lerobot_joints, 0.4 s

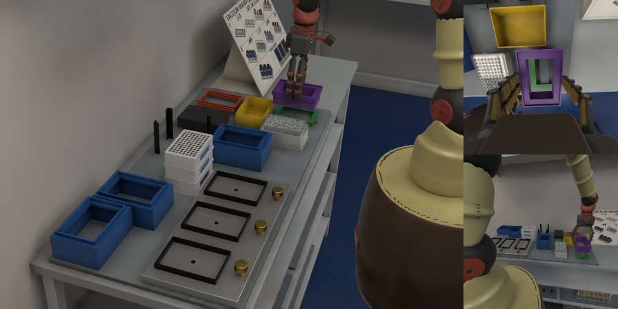R joints 57 18 29 88 0 44 -42, 355 -490 981, 0 0 -100, -25 -97 0, 93. Torso joints 262. Base. Camera 443 1133 1752, 5 -84 -53, -100 -8 3
{"j1.pos": 56.5, "j2.pos": 18.2, "j3.pos": 28.9, "j4.pos": 88.4, "j5.pos": 0.2, "j6.pos": 44.0, "j7.pos": -42.1, "grip.pos": 70, "t1.pos": 261.8, "forward.pos": 0.0, "left.pos": 0.0, "turn_left.pos": 0.0}

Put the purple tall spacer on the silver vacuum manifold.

{"j1.pos": 50.4, "j2.pos": 11.9, "j3.pos": 30.0, "j4.pos": 94.5, "j5.pos": 0.2, "j6.pos": 43.3, "j7.pos": -36.0, "grip.pos": 66, "t1.pos": 261.9, "forward.pos": 0.0, "left.pos": 0.1, "turn_left.pos": 0.0}
